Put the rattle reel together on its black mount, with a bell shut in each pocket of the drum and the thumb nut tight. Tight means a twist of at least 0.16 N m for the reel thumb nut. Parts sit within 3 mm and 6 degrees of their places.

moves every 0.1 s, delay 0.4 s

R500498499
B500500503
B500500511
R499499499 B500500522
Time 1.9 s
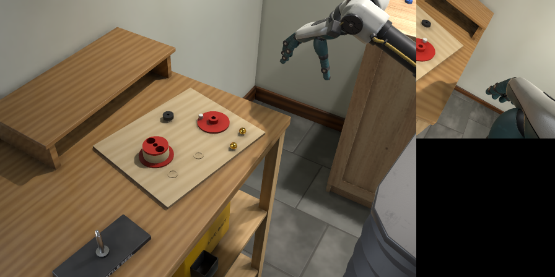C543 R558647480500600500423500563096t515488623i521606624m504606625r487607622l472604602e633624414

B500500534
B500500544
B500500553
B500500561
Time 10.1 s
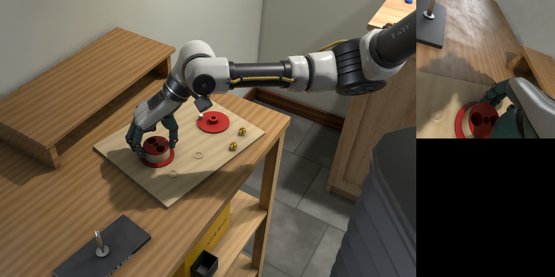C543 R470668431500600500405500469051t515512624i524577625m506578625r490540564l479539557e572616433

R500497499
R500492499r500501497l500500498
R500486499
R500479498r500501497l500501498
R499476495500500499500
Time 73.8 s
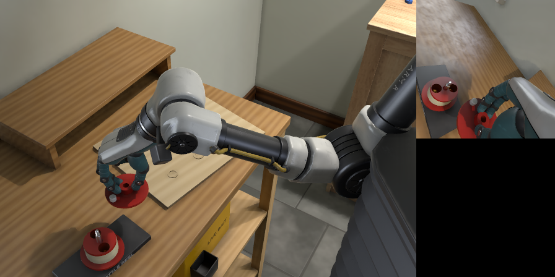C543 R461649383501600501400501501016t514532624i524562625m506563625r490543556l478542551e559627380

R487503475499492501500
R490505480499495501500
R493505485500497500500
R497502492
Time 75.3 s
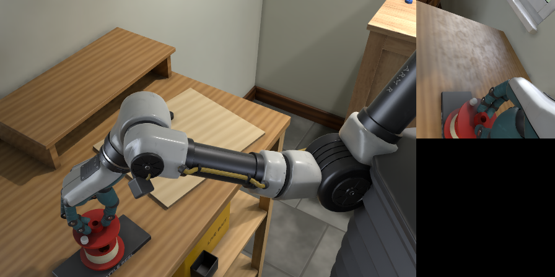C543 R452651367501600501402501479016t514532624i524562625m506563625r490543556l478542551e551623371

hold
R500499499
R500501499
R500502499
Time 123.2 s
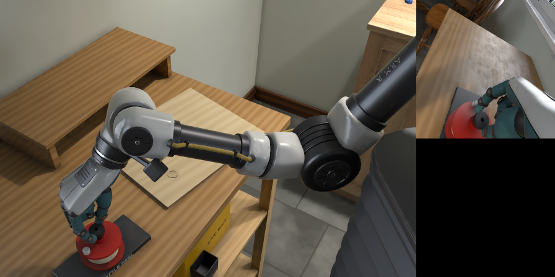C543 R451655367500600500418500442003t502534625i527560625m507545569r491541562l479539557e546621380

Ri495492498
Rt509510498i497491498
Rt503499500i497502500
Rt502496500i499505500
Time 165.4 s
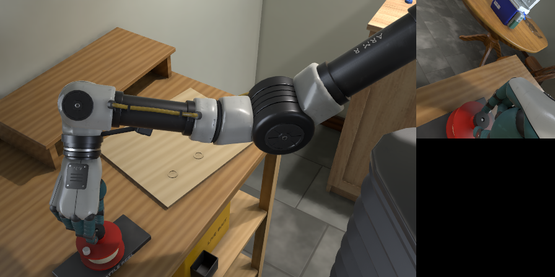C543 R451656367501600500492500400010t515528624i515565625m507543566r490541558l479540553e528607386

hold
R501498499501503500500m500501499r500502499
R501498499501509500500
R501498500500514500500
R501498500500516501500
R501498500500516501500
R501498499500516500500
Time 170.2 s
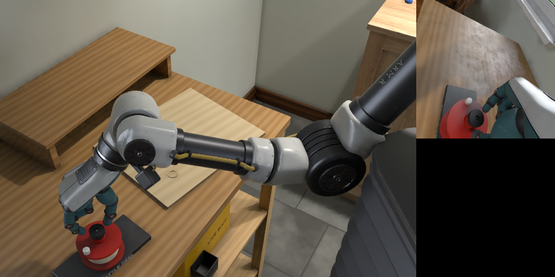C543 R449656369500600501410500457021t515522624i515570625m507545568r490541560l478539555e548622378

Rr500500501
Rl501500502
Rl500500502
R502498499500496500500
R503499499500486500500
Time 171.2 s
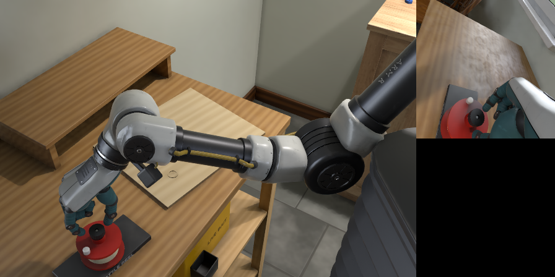C543 R450656369500600501416500446019t515523625i515571625m506543574r490540566l479539559e546621381

R504498500499469500500i500499500
R504498500499472500500
R503498500500474500500
R503499500500475499500i501495499
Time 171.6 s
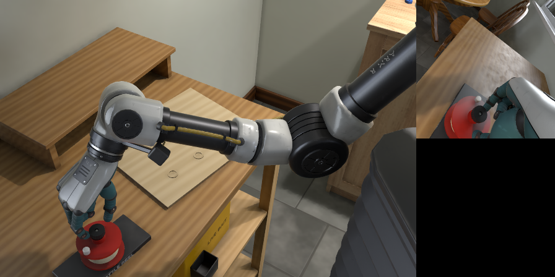C543 R451656369499600501443500418020t515523625i515572626m506543574r490540566l479539559e539617387

R504499500500481499500i502494499
R504498501500491500500i502493499
R501498500500500500500i502493499
Ri501492499
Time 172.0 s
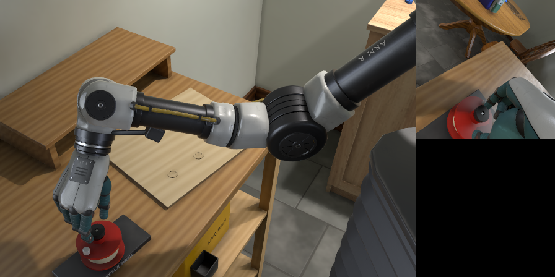C543 R451656369499600500479500402021t515523625i514575626m506543574r490540566l479539559e531610388

Ri501491499
R502498500
Ri501491499
Rt500499500i501492498
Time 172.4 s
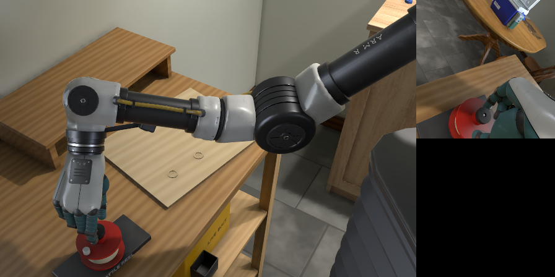C543 R451656369499600499491499400021t515523625i515574626m506543574r490540566l479539559e529608388

R502499501501502500500t500490500i501502499
R502499501501503500500i501503499
R502498501500504500500i501504499
R502498500500505500500i500504500
R501499499500505500500i500503500
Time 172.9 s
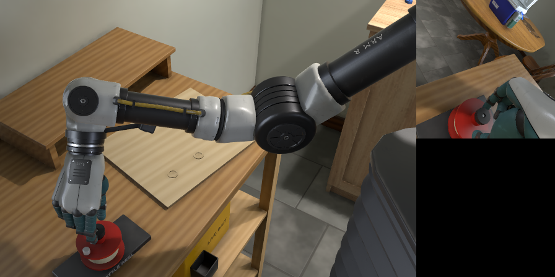C543 R451656369499600499490499401022t515521625i515573625m506543574r490540566l479539559e529608388

R501499498500505500500i499502500
R501498498500505500500i499502500
R501498499501504500500
R501498499500504500500
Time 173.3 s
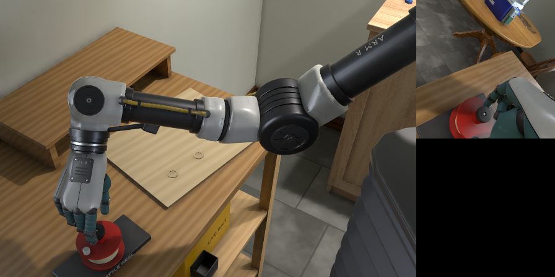C543 R452656370499600499484499401033t515513625i516579625m506543574r490540566l479539559e531610388

R501498499500503500500
hold
hold
hold
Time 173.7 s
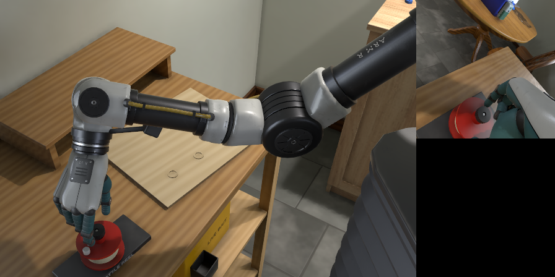C543 R452656369499600500478500402034t515513624i515581625m506543574r490540566l479539559e532611388

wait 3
R501498499500497500500
R502498499500492500500
R502498499500487500500
R502498500500489500500
R501498500500494500500
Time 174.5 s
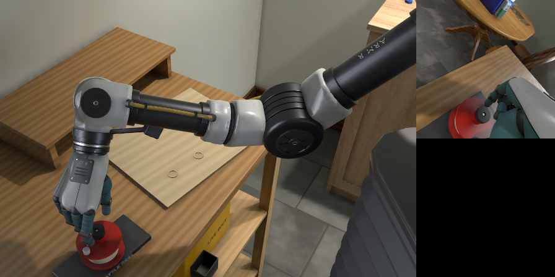C543 R452656369499600499477499403034t515513624i515581625m506543574r490540566l479539559e532611388

hold
hold
hold
hold
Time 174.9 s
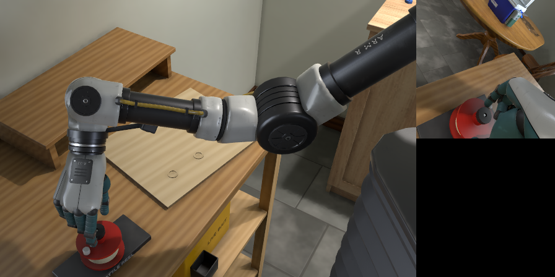C543 R452656369500600499491499400034t515513624i515581625m506543574r490540566l479539559e529608388

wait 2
Rt500505500i500495501
hold
Rt500505500i500495500
Rt500504500i500494500
Rt500504500i500499500
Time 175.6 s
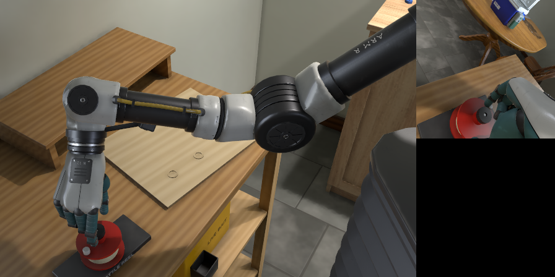C543 R452656370500600499492499400033t515513625i515580625m506543574r490540566l479539559e529608388

Rt500504500i500499500
Rt500504500
Rt500504500
Rt500504500
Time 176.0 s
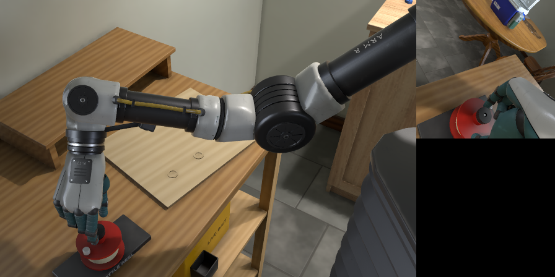C543 R452656369500600499492499400025t515519625i515576626m506543574r490540566l479539559e529608388

Rt500505500
Rt500504500
Rt500504500
Rt500504500
Rt500504500
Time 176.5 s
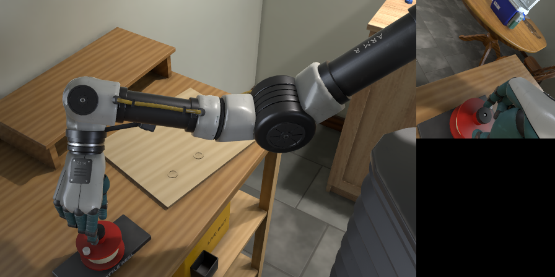C543 R452656369500600499492499400020t515525625i515577626m506543574r490540566l479539559e529608388

Rt499504500
Rt499504500
Rt500504500
Rt500504500
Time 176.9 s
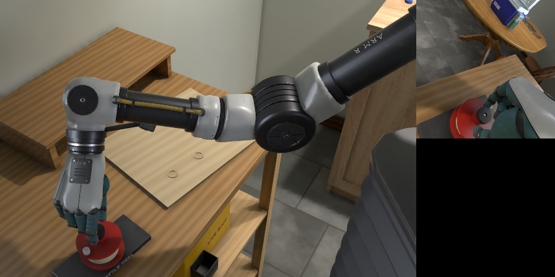C543 R452656369500600499492499400015t515530625i515577626m506543574r490540566l479539559e529608388

Rt500504500
Rt500504500
Rt500504500
Rt500505500
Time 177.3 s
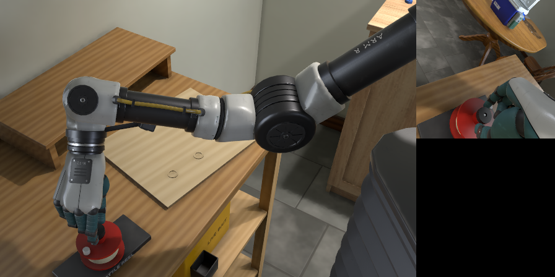C543 R452656370500600499492499400010t515535625i515577626m506543574r490540566l479539559e529608388

Rt500503498i500495499
Rt501507497i501490499m500500498r500500498l500500499
Rt502511495i502485497m500500497r500500497l501500497
Rt501512496m500500497
Rm500500497r500500497
Rm500500497r500500497l501500498
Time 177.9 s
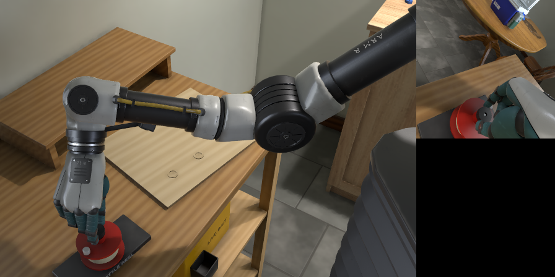C543 R452656370500600499492499400006t515538624i515576625m506543574r490540566l479539559e529608388

Rm500500497l501500498
Rm500500497r500500497l500500498
Rm500500497l500500498
hold
Rm500500497r500501497l500501498
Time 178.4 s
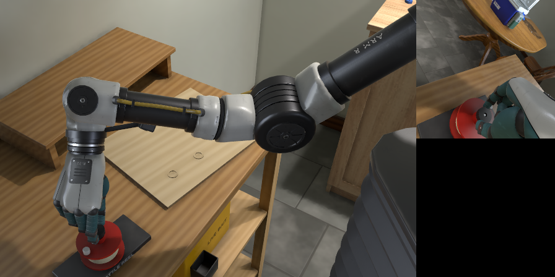C543 R452656369500600499492499400005t515538624i515575625m506543569r490540561l479539556e529608388

hold
hold
R502498499500505500500m500501498r499501499l500501499
R502498499500514500500
R502498500500521500500
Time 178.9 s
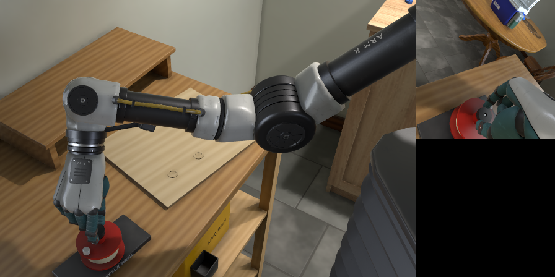C543 R452656369500600499491499400005t515539624i515575625m506543565r490540558l479540553e529608388

R501498500501524501500m500501500r500502499l500501499
R501498499501525501500
R500498499500527500500t504511496
R500499500500529500500
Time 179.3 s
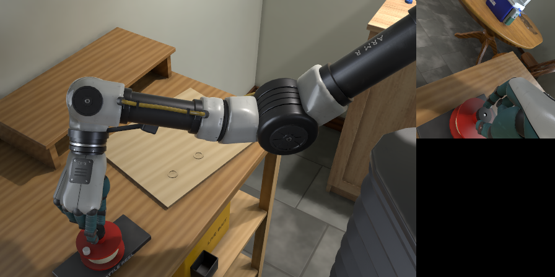C543 R452656369500600499479499402006t514539624i516575625m506544563r490541557l478541552e533612389

R501499499500530500500
R503499498500530500500
R502498498501527501500t506511496i500488498
R502498498501525501500
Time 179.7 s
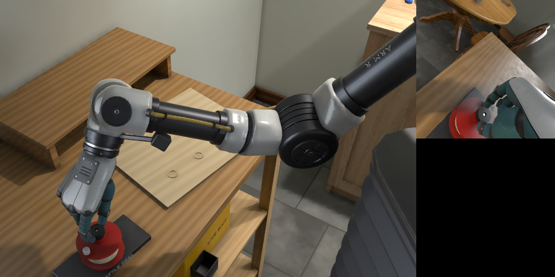C543 R452656369500600500446500416006t513539624i516574625m506545563r490543556l478542551e541619387

R502498497500523500500
R501499497500523500500
R501499497500521500500
R501498496500514500500t506511496i501494499
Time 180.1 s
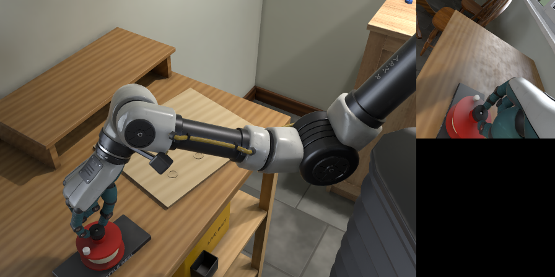C543 R452656370499600500417499444004t513540623i515572625m506545563r490543556l478542551e549623380

hold
hold
Ri500495499
Rt507511496
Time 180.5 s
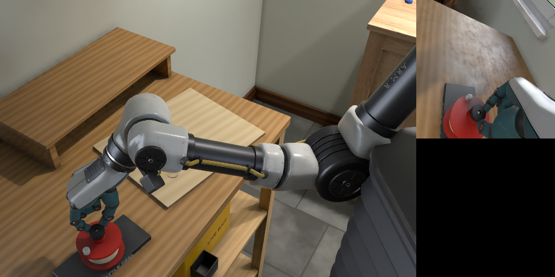C543 R452656370499600500405499470001t513540623i515568624m506545563r490543556l478542551e552624376

Rt503505499i500498500
Rt500499500i501500500
Rt500498500i501502500
R500499497t500496500i500504500
Rt502483500i500512500m500499503r500499502l500499501
Rt503472500i499516501m500499507r500497504l501497503
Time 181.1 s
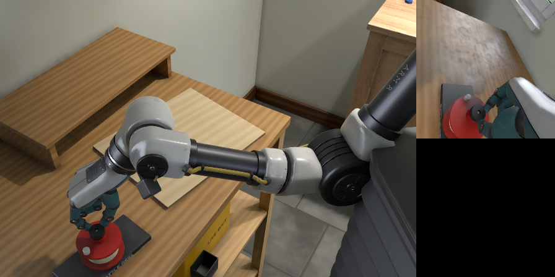C543 R452656370499600501403499475002t513540623i515569625m506545563r490543556l478542551e552624374

Rt503474500i500510501m500498507r500499505l500499504
Rt501487500i500501500m500499507r500499503l500499503
Rt500498500m500500505r500501504l501500506
Ri500497500
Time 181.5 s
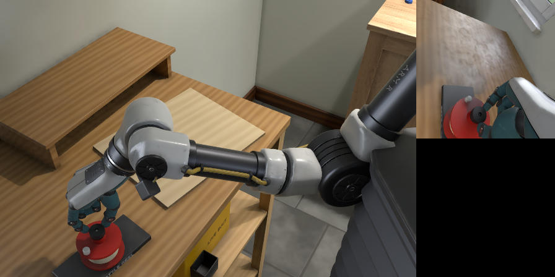C543 R451656369499600500403499474016t513530624i515576625m506544564r490542557l478541551e552624374

Rt500502500r500501503
Rm500500501r500500502
hold
Rr500499501
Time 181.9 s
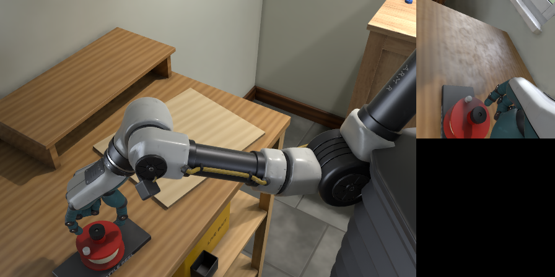C543 R451656369499600500403499474036t515511624i515581625m506543573r490541562l479539557e552624374

Rr500499501
R501498499
R501494498500497500500r500499501
R501491497500494500500
R500489497500491499500
R500491496500489499500
R500492496500487500500
